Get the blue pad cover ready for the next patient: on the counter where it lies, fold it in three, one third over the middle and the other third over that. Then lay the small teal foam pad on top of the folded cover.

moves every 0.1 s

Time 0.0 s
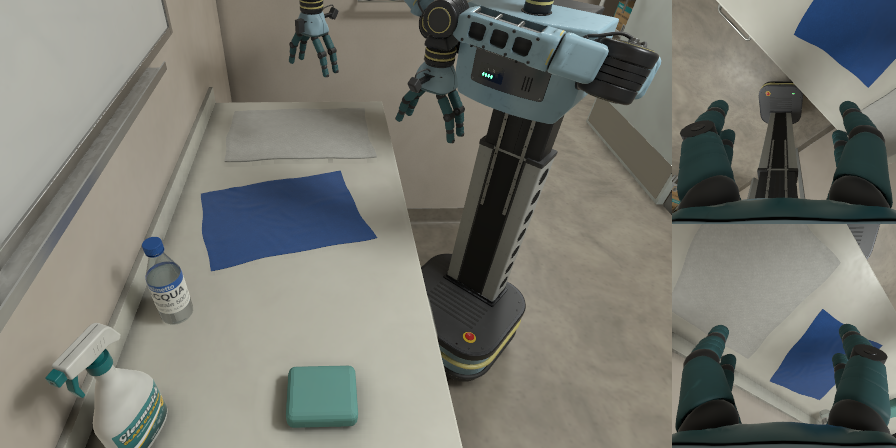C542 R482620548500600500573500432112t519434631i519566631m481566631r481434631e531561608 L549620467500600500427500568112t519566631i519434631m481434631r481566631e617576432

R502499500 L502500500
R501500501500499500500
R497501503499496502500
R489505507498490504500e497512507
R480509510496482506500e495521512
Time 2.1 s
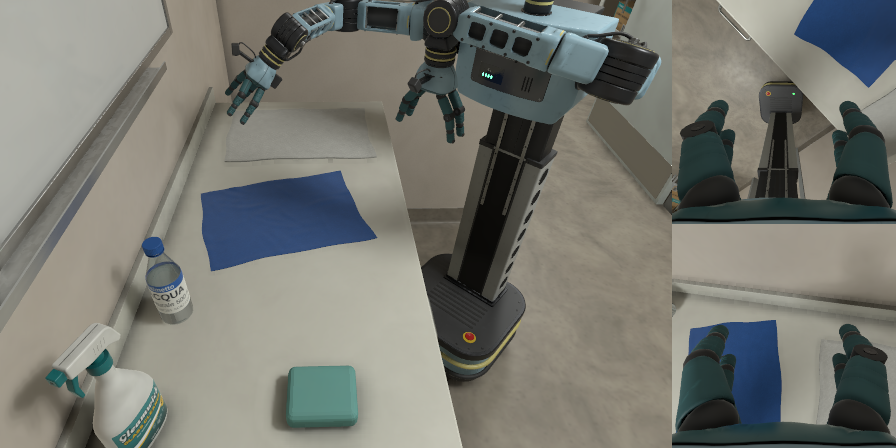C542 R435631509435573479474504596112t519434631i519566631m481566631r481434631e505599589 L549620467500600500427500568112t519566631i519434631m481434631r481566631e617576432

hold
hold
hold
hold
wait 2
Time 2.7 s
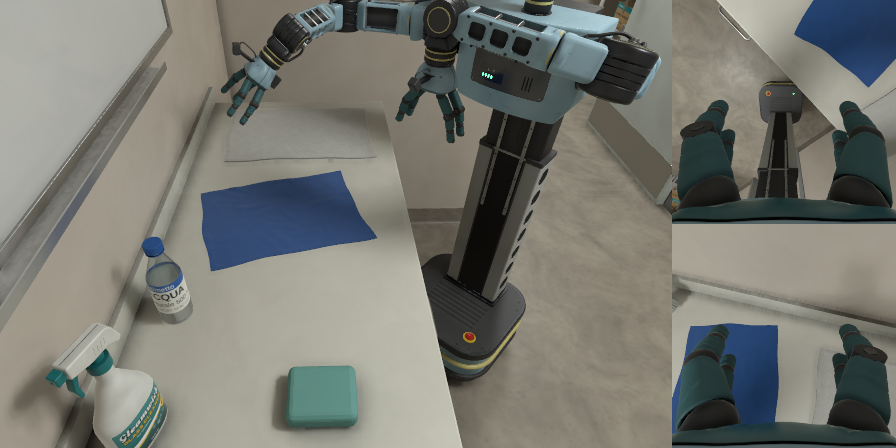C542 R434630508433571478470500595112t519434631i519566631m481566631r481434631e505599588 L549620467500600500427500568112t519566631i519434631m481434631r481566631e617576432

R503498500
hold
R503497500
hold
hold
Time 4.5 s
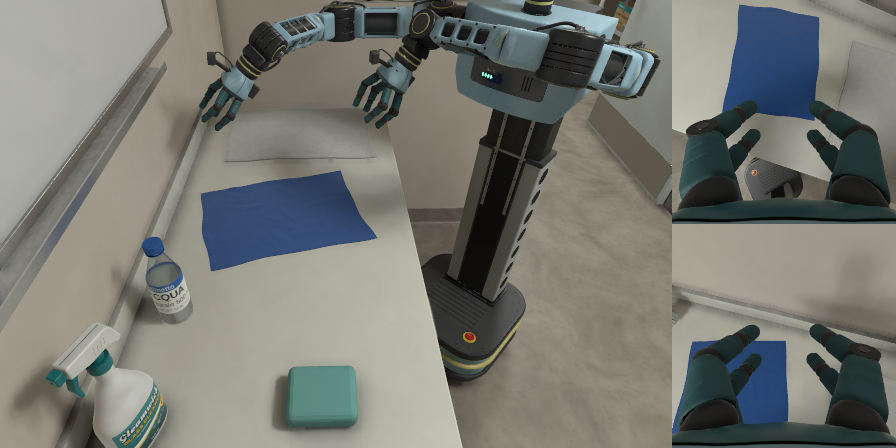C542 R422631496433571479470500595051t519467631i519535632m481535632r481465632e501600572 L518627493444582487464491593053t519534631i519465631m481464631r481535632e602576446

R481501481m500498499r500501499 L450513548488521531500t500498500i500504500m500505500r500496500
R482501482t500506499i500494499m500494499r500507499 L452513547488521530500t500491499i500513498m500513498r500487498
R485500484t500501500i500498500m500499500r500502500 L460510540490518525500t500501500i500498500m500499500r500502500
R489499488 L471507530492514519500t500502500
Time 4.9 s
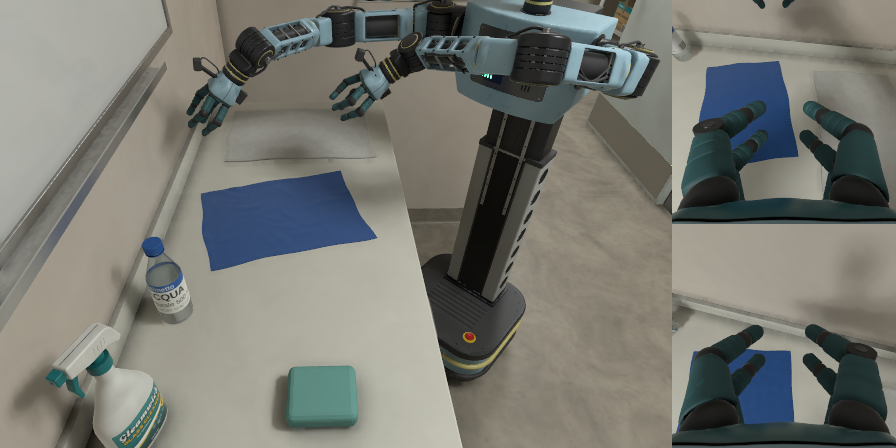C542 R416632490433571479470500595043t519471631i519530631m481530631r481470631e500601562 L501631508420559492488497599038t519527631i519474630m481474630r481526630e595581457

Rt500498500i500501500m500501500r500499500 L485503518495509512500
R499498497 L494501509
hold
R502499500
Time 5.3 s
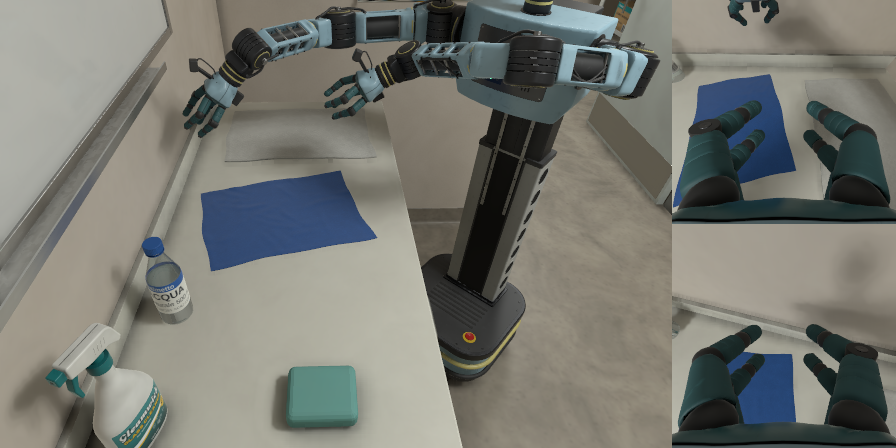C542 R414632488433571479470499595045t519469631i519531631m481531631r481469631e500600559 L496632513414550496495500600046t519531631i519469631m481470631r481531631e593583460

hold
hold
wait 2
L503498500
L504498500
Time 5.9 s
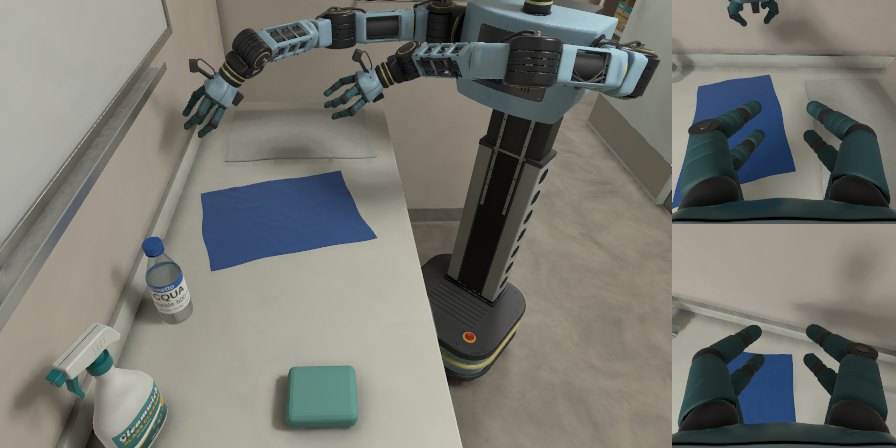C542 R414632488433571479470499595046t519469631i519531631m481531631r481469631e500600559 L496632513413550496496500600046t519531631i519469631m481470631r481531631e593583460

hold
hold
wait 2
R502501500 L502502500
R502506500e500505497 L502507500e500507501
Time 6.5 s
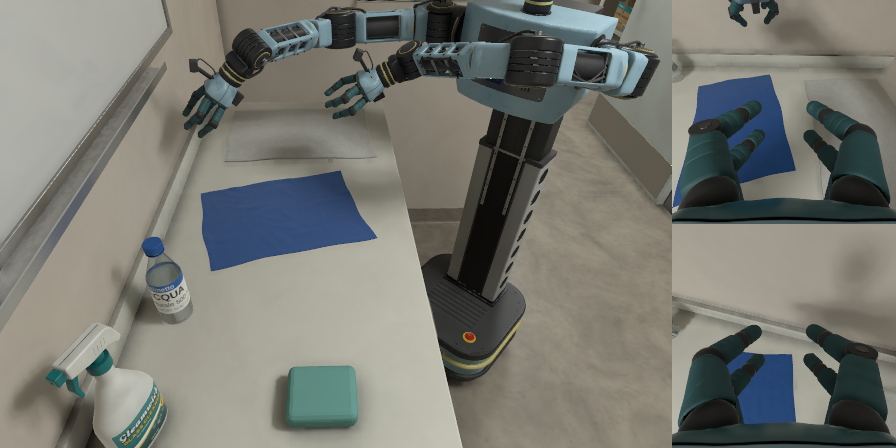C542 R414632488433571479470499595046t519469631i519531631m481531631r481469631e500600559 L497632513413550496496500600046t519531631i519469631m481470631r481531631e593583459

R502513500e500513497 L502514500e500514501
R502521500e500521498 L501522500e500522501
R502528500e500527498 L501529500e499528501
R502530500e500528498 L501531500e499530501
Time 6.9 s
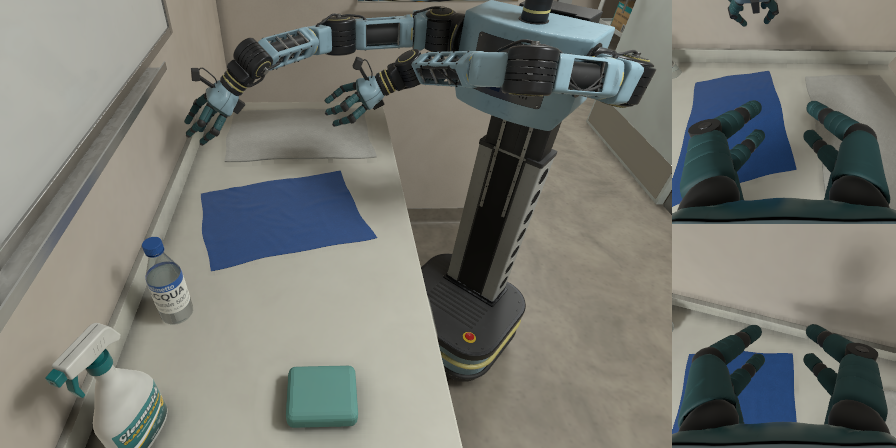C542 R414639488433571479470499595046t519469631i519531631m481531631r481469631e500606559 L496638513413550496496500600046t519531631i519469631m481470631r481531631e593589460

R502530501e500529498 L502531500e499531501
R502530501e500530498 L502530500e499531501
R502528501e500530498 L502529500e499530500
R502524500e500526497 L502525500e499526501
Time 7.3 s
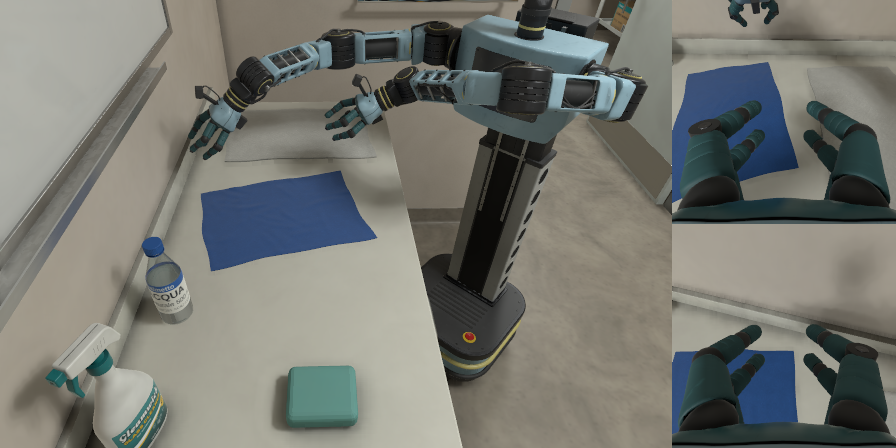C542 R414649488432571479470499595046t519469631i519531631m481531631r481469631e500615559 L496648513413550496496500600046t519531631i519469631m481470631r481531631e593599460

R502522500e500524497 L502522500e500524501
R502524500e500526497 L502524500e500526501
R502527500e500529498 L502527500e500529500
R502527500e500529498 L502528500e499530500
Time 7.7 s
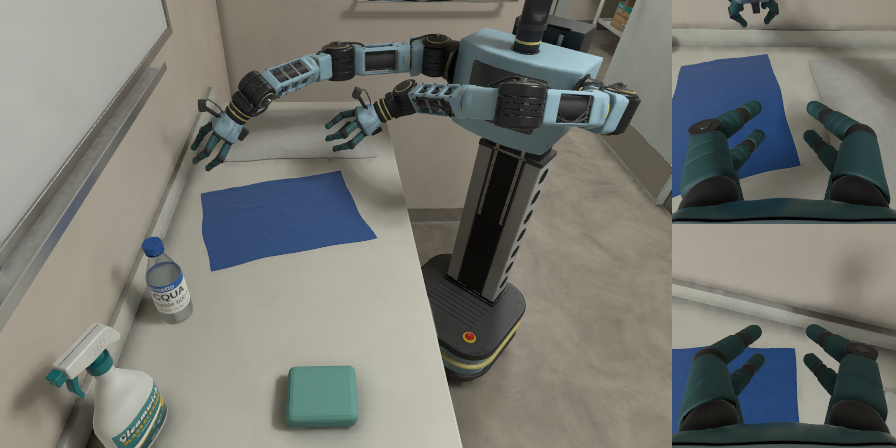C542 R414657488433571479470499595046t519469631i519531631m481531631r481469631e500624559 L497657513413550496496500600046t519531631i519469631m481470631r481531631e593607460

R502524500e500526498 L501524500e500527500
R502525500e500526498 L501525500e500527501
R502525501e500528498 L502525500e500528501
R502522501e500528497 L502523500e500527500
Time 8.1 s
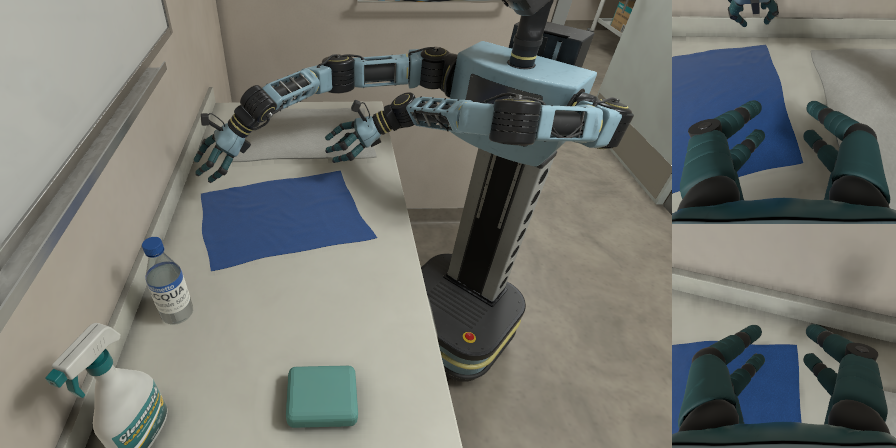C542 R414666488433571479470499595046t519469631i519531631m481531631r481469631e500632559 L496665513413550496496500600046t519531631i519469631m481470631r481531631e593616460

R502515501e500521497 L502516500e500521500
R502507500
hold
hold
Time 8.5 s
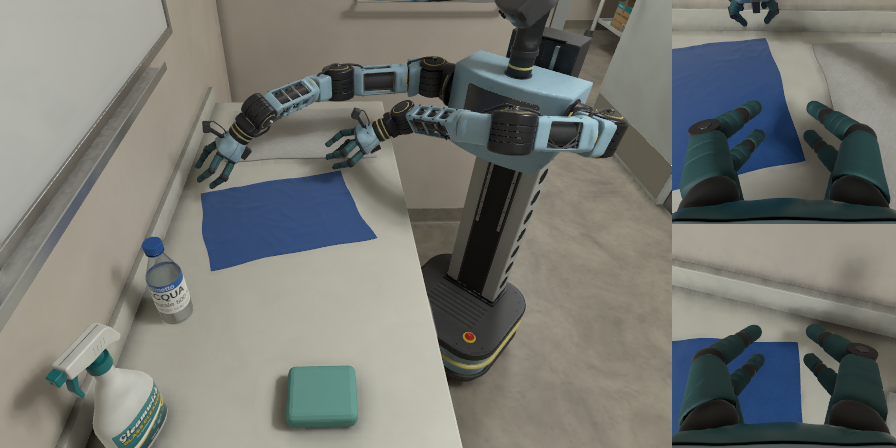C542 R414670488433571479470499595046t519469631i519531631m481531631r481469631e500638559 L497670513414550496496500600046t519531631i519469631m481470631r481531631e593621460

hold
hold
R492516499 L502517502
R483531498499500500500 L503532504
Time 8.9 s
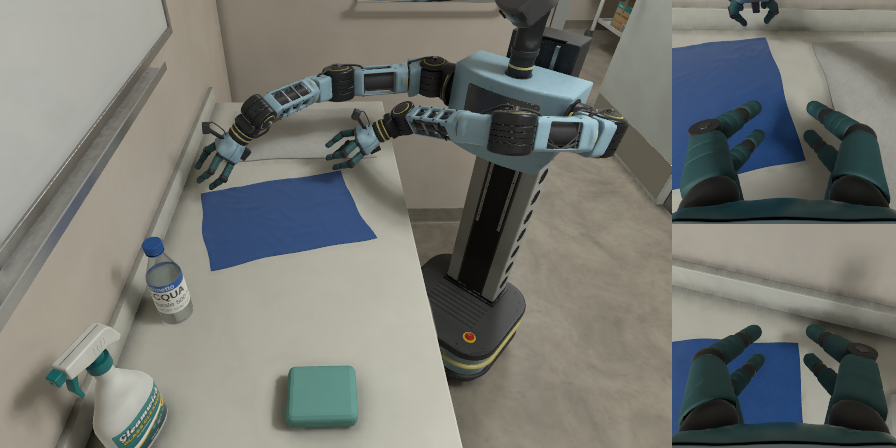C542 R413671488433571479470500595046t519469631i519531631m481531631r481469631e500638558 L497670513413550496496500600046t519531631i519469631m481470631r481531631e593621460

R483538498 L503539504
R489534499 L502533503
R497521500 L502521501
hold
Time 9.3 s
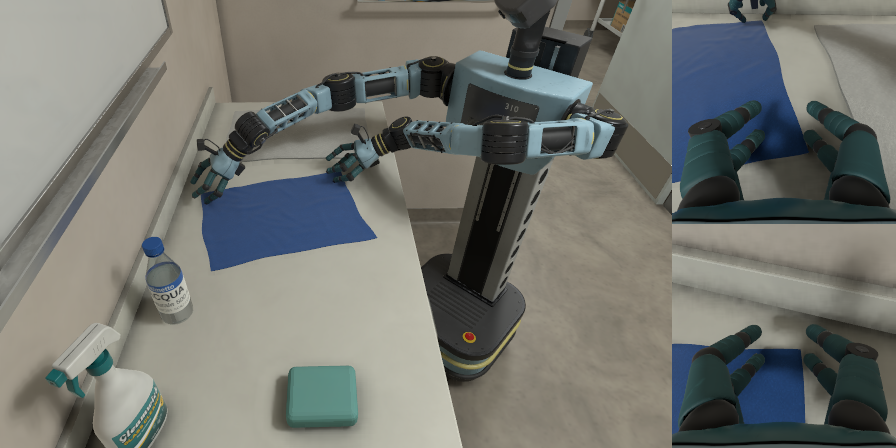C542 R408682487433571478470500595046t519469631i519531631m481531631r481469631e501642553 L497682514413550496496500600046t519531631i519469631m481470631r481531631e591627461

hold
hold
R502500500
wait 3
L501500500
L501501500
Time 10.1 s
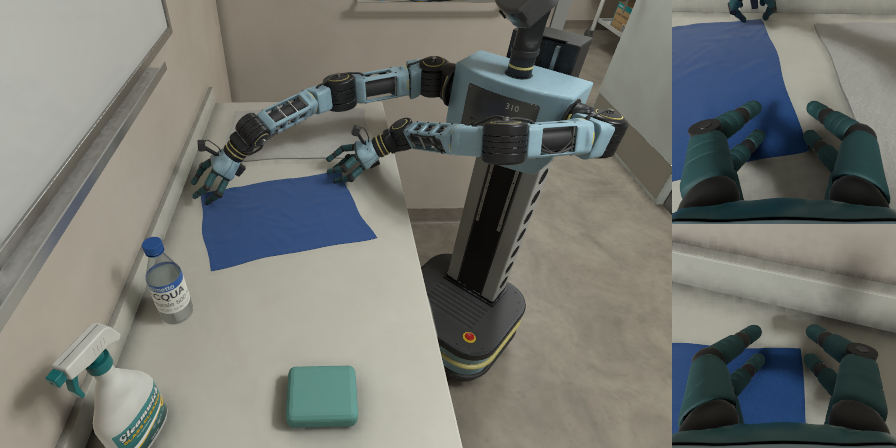C542 R409683488433571478470500595046t519469631i519531631m481531631r481469631e502642552 L497683514413550496496500600046t519531631i519469631m481470631r481531631e591628461

L502502500
L502502500
L502502500m500499500
R502500500r500499500 L501503500
hold
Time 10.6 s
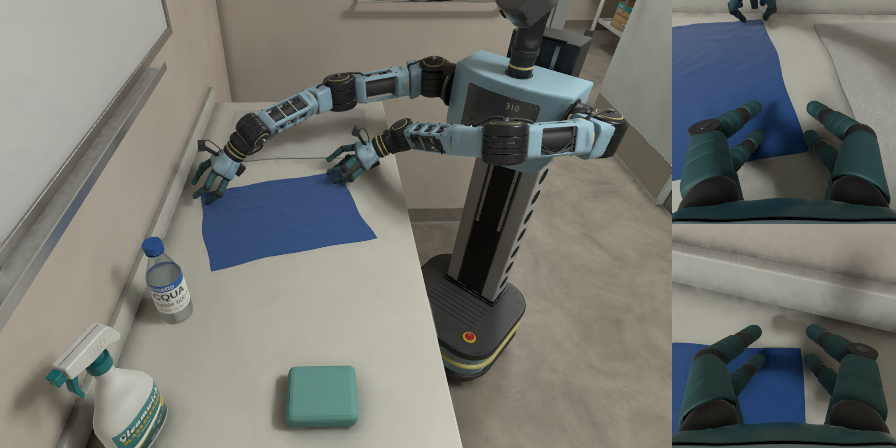C542 R409683488433571478470500595046t519469631i519531631m481531631r481469631e502642552 L497683514413550496496500600046t519531631i519469631m481469631r481531631e591628461

L501502500
Lm500499501r500500501
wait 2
Rt500505500i500495500m500495500r500505500 L501502499t500495500i500505500m500505500r500495500
R502500498 L501501498
R502500497t500505500i500495500 L501501496t500495500
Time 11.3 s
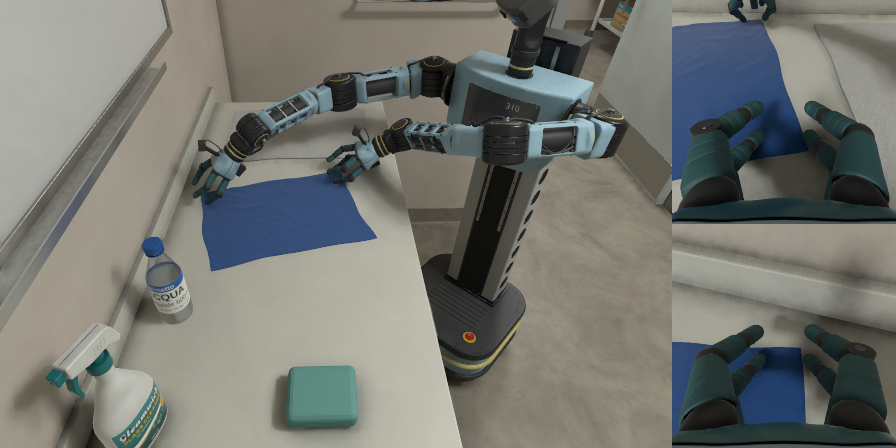C542 R409683488433571478470500595042t519471631i519529631m481530631r481470631e502642552 L497683514413550496496500600042t519529631i519471631m481470631r481531631e591628461

R502500496t500505500i500494500m500495500r500505500 L501501495t500495500i500505500m500505500r500494500
R502500496t500505500i500494500m500495500r500505500 L501501495t500495500m500505500
R502500496t500505500i500494500m500495500r500505500 L500501495t500496500i500504500m500505500r500494500
R502500497t500505500i500494500m500495500r500505500 L500501496t500496500i500504500m500505500r500494500
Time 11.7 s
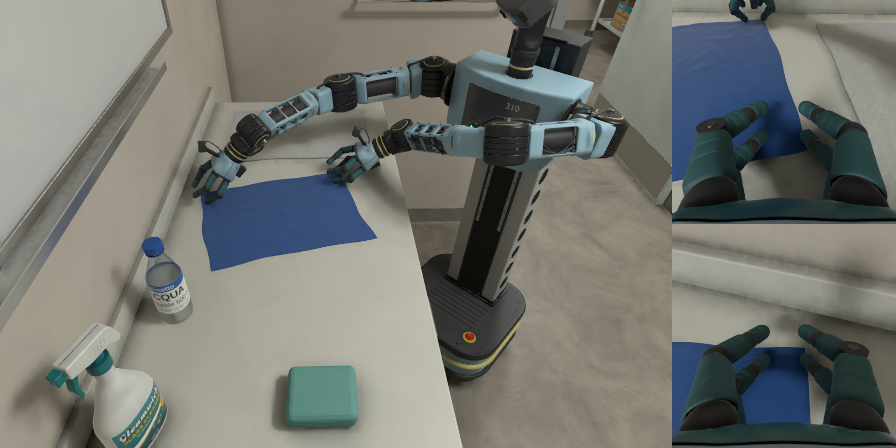C542 R409683486433571479470500595027t519478631i519522631m481526631r481476631e502642551 L497683513413550496496500600030t519522631i519476631m481475631r481527632e592628460

R502500497t500505500i500494500m500495500r500505500 L500501495t500496500i500504500m500505499r500494499
R502499496t500505500i500494500m500495500r500505500 L500501495t500496500i500504500m500505500r500494499
R503499496t500505500i500494500m500495500r500505500 L501501495t500496500i500504500m500505500r500494499
R503500495t500505500i500494500m500494500r500505500 L501501495t500496500i500504500m500504500r500494500
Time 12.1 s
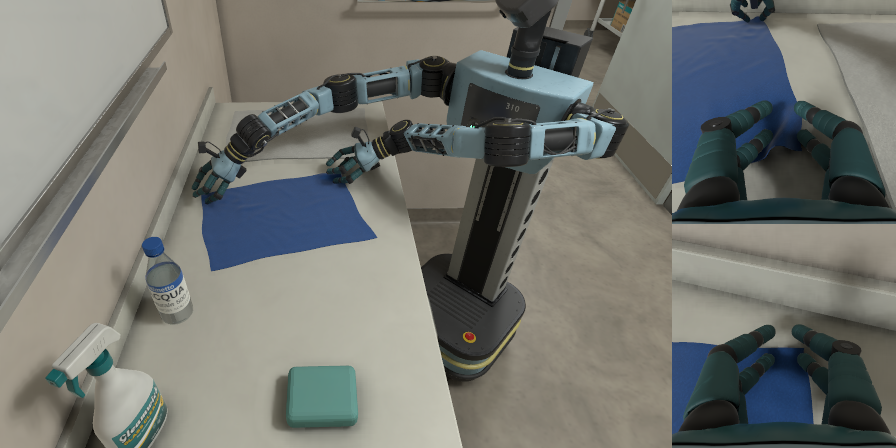C542 R409683485433571479470500595014t519484631i519515631m481523631r481482631e502642550 L497683511413550496496500600021t519517631i519481631m481480631r481523631e592628459

R503499496t500505500i500494500m500494500r500505500 L501501495t500496500i500504500m500505500r500495500
R502499496t500505500i500494500m500494500r500505500 L501501495t500496500i500504500m500505500r500495500
R502499496t500505500i500494500m500494500r500505500 L500501495t500496500i500504500r500494499
R502499496t500505500i500494500m500494500r500505500 L500501494t500496500i500504500m500505500r500494499
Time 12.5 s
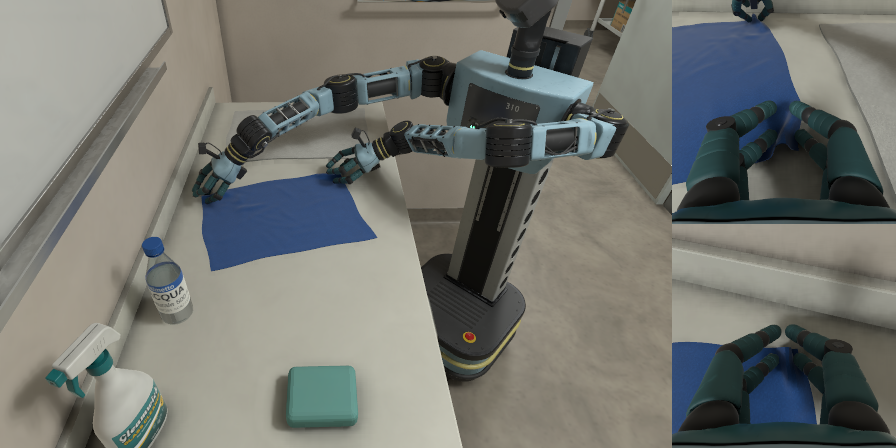C542 R410683484433571479470500595002t519491631i519508631m481518632r481487631e502642549 L497683510413550496496500600011t519512631i519485631m481485631r481520632e592628458

R503500496t500505500i500494500m500494500r500505500 L500501494t500496500i500499500m500505500r500494499
R503500496t500505500i500494500m500493499r500505500 L501501495t500496500m500504500r500494499
R503499496t500506499i500494499m500493499r500505500 L501501495t500496500m500504500r500495500
R502500496t500507499m500493499r500505500 Lt500496500m500504500r500495500
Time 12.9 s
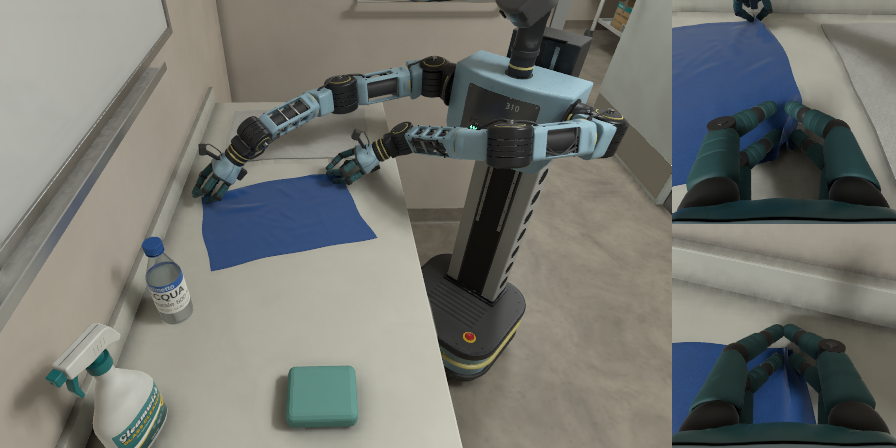C542 R410683483433571479470500595000t519494632i519506633m481512631r481493631e502642548 L497683509413550496496500600007t519508631i519485631m481491631r481516631e593628458

Rm500494500r500505500 Lt500495500m500504500r500500499
Rm500494500r500505500 Lt500495500m500504500r500500499
Rm500493499r500506499 L500501498t500495500m500504500
R501500500m500492499r500506499 Lm500504500
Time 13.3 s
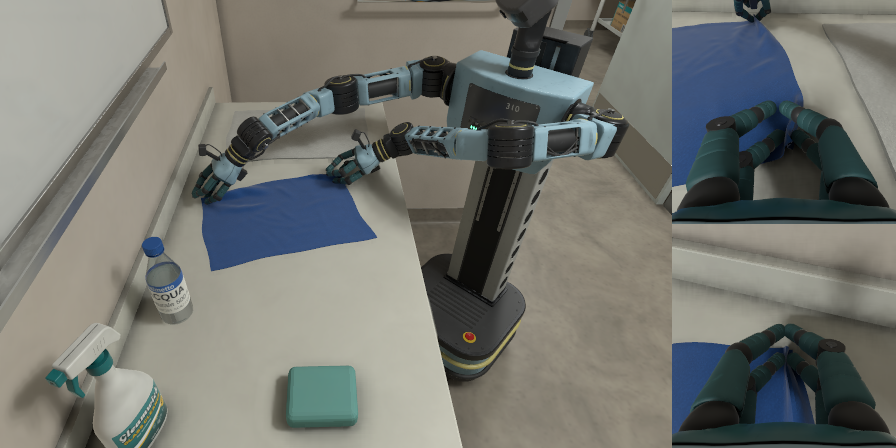C542 R411683482433571479470500595000t519495633i519507634m481511633r481494632e503642547 L497683508413550496496500600002t519503631i519484631m481494631r481517631e593628457

Rt500510495i500485493m500488494r500511494 Lm500505500r500501500
Rt500518490i500474485m500476487r500523486 Lm500501500r500499500
Rt500525485i500464475m500466477r500533476 Lt500494497i500510497m500509496r500491497
Rt500526484i500461472m500463475r500535474 Lt500487492i500521491m500519488r500479491
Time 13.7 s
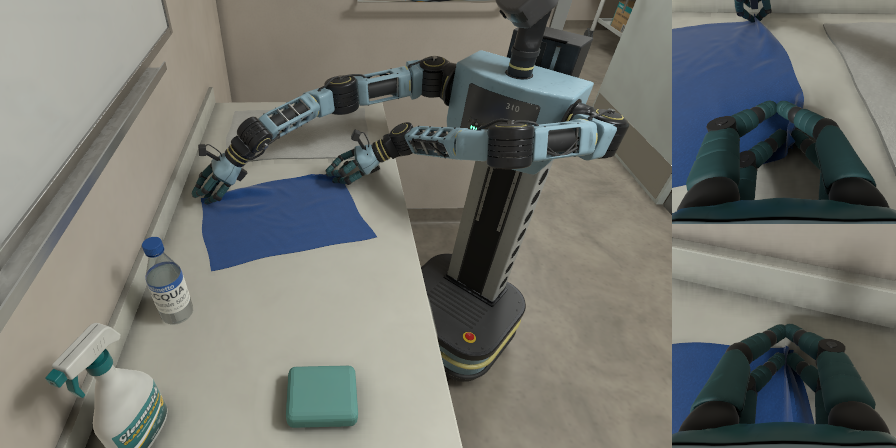C542 R410683482433571479470500595000t519497632i519506633m481510632r481495632e503642547 L497683508413550496496500600000t519499630i519486630m481498631r481514630e593628457

Rt500525484r500535474 L501500500t500481487i500531483m500529479r500470483
Rt500525484 Lt500480486i500531481m500530477r500469481
L501500500t500481487
Lr500470482
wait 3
R504490507 L503489507
R506480515 L506479514
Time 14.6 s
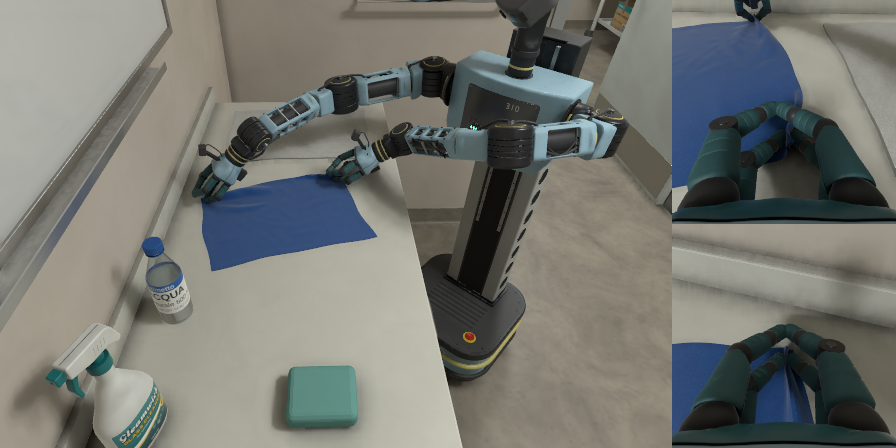C542 R411683482433571479470500595000t519497632i519506633m481510632r481495632e502642548 L497683508413550496496500600000t519497629i519488630m481498630r481513630e593627457

R509474525 L509473524
R511476531 L512476530
R510484525 L510485524
L506492514
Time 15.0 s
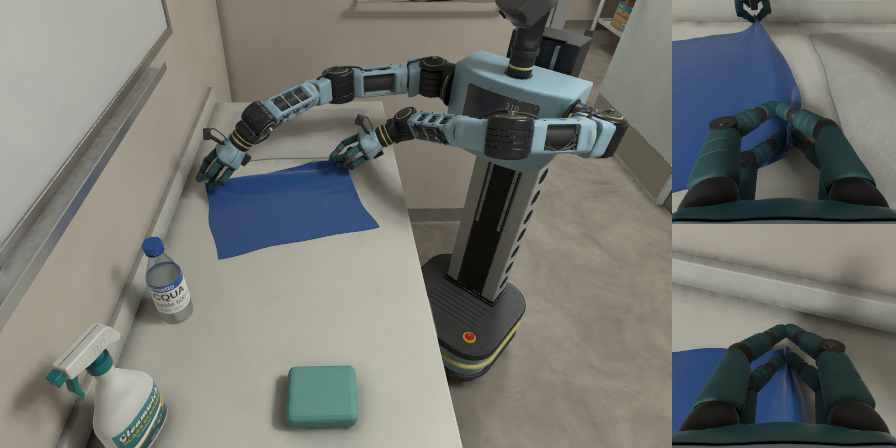C542 R413676489432570478470500595000t519497632i519506633m481510632r481495632e500640561 L499675515414550496496500600000t519497629i519488630m481498630r481513630e592624461

L502497504
hold
hold
hold
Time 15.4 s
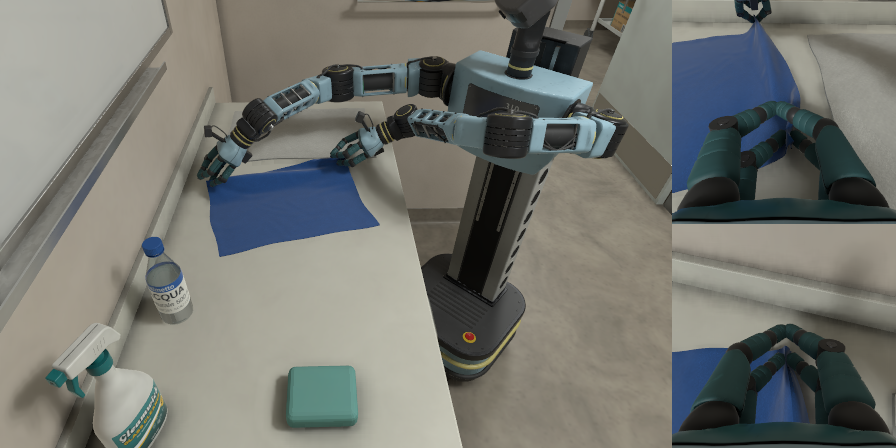C542 R413675491433571478470500595000t519497632i519506633m481510632r481495632e500639562 L500674517414550496496500600000t519497629i519488630m481498630r481513630e592623461

hold
R502499501
R501499501
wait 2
R502499501
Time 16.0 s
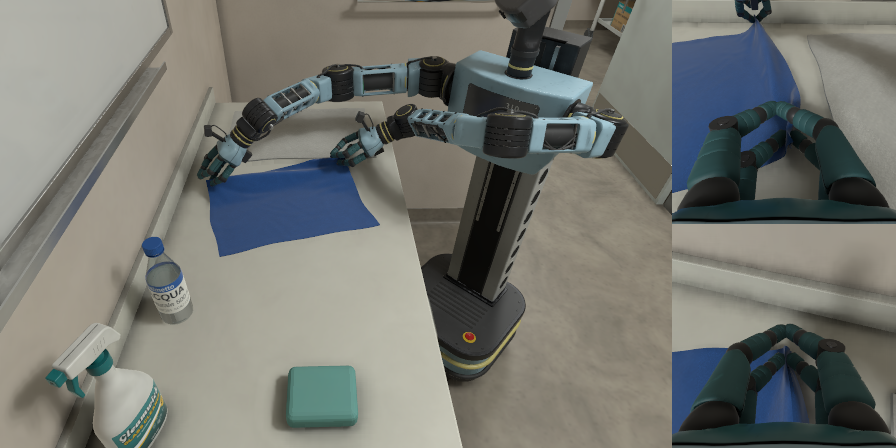C542 R413675492433571478470500595000t519497632i519506633m481510632r481495632e500639562 L500674517413550496496500600000t519497629i519488630m481498630r481513630e592624462

hold
hold
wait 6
R504498494 L504499494
R507496488500500502500 L506497487
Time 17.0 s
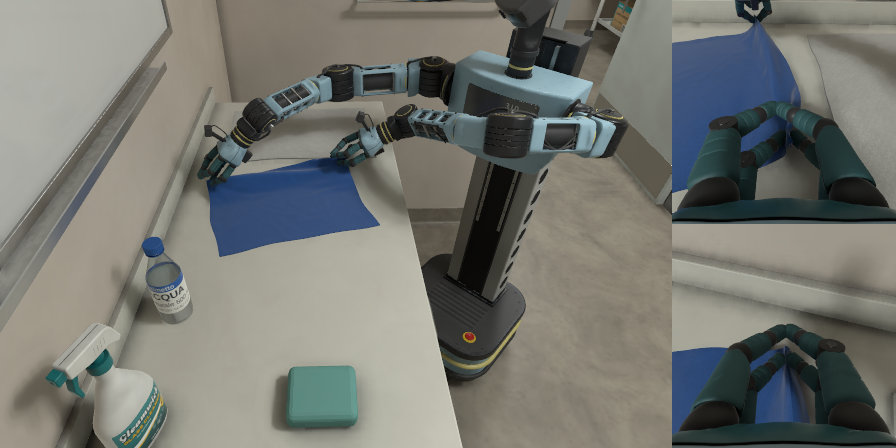C542 R414675491433571478470500595000t519497632i519506633m481510632r481495632e500639562 L500674517413550496496500600000t519497629i519488630m481498630r481513630e592623461

R511490478499500505500 L510490476
R514485469498500508500 L512485468
R516488464497500509500 L514489462
R517496461497500510500 L515498460
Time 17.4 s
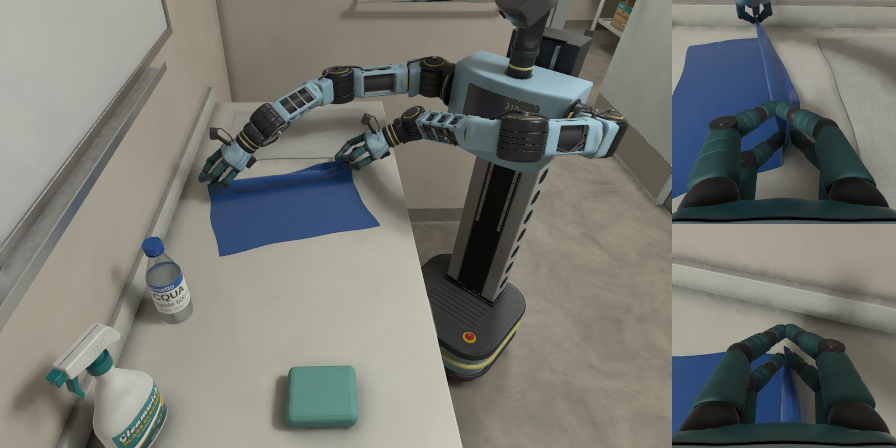C542 R417671481427565477470500595000t519497632i519506633m481510632r481495632e501639558 L503671507413550496496500600000t519497629i519488630m481498630r481513630e596621453

R517508463497500509500 L514510461
R515516466498500508500 L513518465e515505475
R512517474 L510518473e511506482
R509514482499500503500t500524484i500463472m500464475 L508515481t500482488i500530482m500529479r500470483e508506487
